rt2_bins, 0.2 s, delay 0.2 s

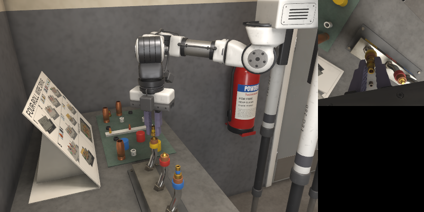R 589 237 159, 0 0 -100, -95 31 0, 16. Base. Camera 534 868 494, 5 -92 -38, -100 -5 -3

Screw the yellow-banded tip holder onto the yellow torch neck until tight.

0 128 127 125 128 128 128 233 128 128 128
